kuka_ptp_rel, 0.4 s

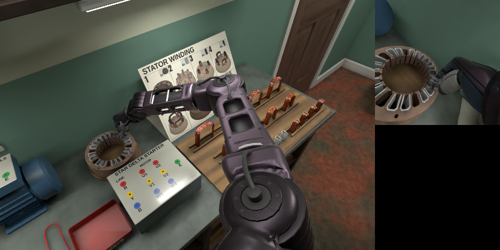R joints 65 67 -85 80 66 -32 40, 563 -384 80, 8 16 -98, 98 -20 5, 1, tips 13 29 105, 14 48 105, 5 37 56, -9 35 50, -18 34 45. Torso joints 689. Base. Camera 107 -46 674, 32 -59 -74, -90 -44 -4

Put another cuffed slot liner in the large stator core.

PTP_REL {A1 0.00, A2 0.02, A3 0.01, A4 0.04, A5 -0.05, A6 -0.01, A7 0.05}
GRIP(8.6)
SET_thumb({thumb_x -1.3, thumb_y -13.5, thumb_z 2.1})
SET_index({index_x -1.7, index_y 13.7, index_z 2.3})
